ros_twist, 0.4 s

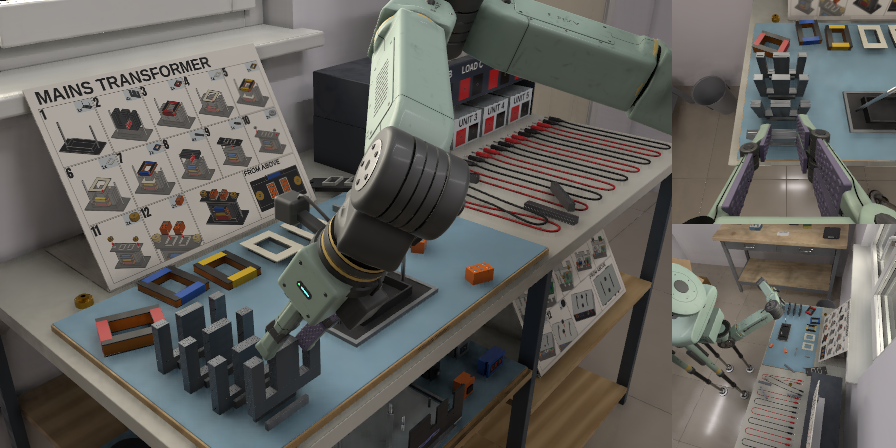R 530 456 112, 57 -7 -82, -13 -99 -1, 31. Base. Camera 168 894 512, 51 -74 -44, -83 -56 0

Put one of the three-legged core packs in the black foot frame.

twist: {linear: {x: -0.020, y: -0.149, z: 0.093}, angular: {x: -0.04, y: -0.01, z: -0.01}}
gripper: {position: 0.000}
cmd_vel: {linear: {x: 0.000, y: 0.000}, angular: {z: 0.000}}
